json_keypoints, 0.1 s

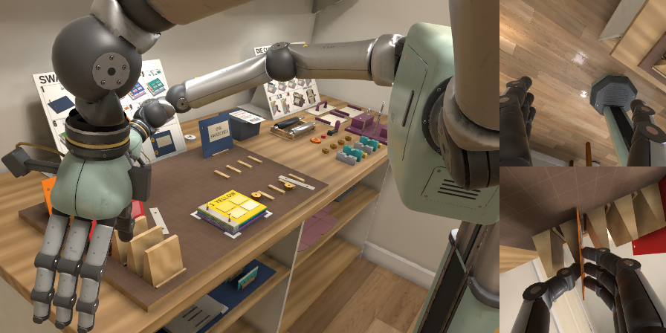R 736 -79 95, 25 86 -44, -84 42 34, 0, tips 0 -9 144, 23 8 146, 0 8 146, -23 6 146. L 494 403 269, 0 0 -100, 0 -100 0, 126, tips 0 76 145, 23 -74 147, 0 -74 147, -23 -74 147. Base. Camera 307 786 610, 9 -90 -43, -98 -16 14
{"right": {"points": [705.8, -181.9, 148.2, 744.2, -82.8, 91.7, 727.4, -74.4, 98.5], "thumb": [0.0, -8.5, 143.8], "index": [23.0, 7.7, 146.2], "middle": [0.0, 7.7, 146.2], "ring": [-23.0, 6.1, 145.8]}, "left": {"points": [494.5, 403.4, 388.8, 494.3, 330.2, 268.9, 494.3, 476.3, 268.7], "thumb": [0.0, 75.7, 144.9], "index": [23.0, -74.1, 146.5], "middle": [0.0, -74.1, 146.5], "ring": [-23.0, -74.1, 146.5]}, "base": [0.0, 0.0, 0.000]}

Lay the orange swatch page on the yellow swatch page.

{"right": {"points": [705.6, -185.3, 153.1, 744.2, -86.3, 96.5, 727.2, -77.8, 103.4], "thumb": [0.0, 3.5, 137.7], "index": [23.0, 1.3, 143.8], "middle": [0.0, -0.1, 143.2], "ring": [-23.0, 0.8, 143.4]}, "left": {"points": [494.9, 403.5, 388.7, 494.5, 330.3, 268.8, 494.5, 476.4, 268.6]}, "base": [0.0, -0.1, 0.000]}
